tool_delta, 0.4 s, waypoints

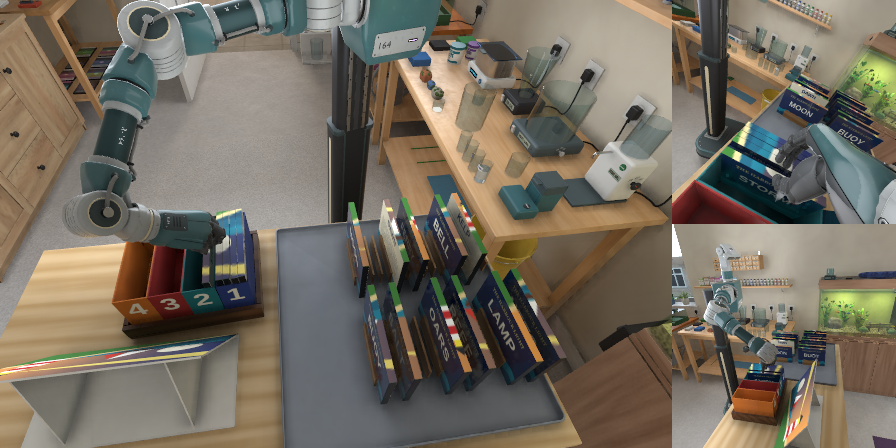R -266 582 456, 0 96 28, 97 -7 23, 15, tips 14 32 124, 23 62 125, 6 61 125, -10 42 56, -22 41 51. Base. Camera 757, 1 76 65, 100 -1 0

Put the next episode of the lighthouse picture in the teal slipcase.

R416609468502490505517t500491500i500508500m500509500r500498507l501498506 B500500500
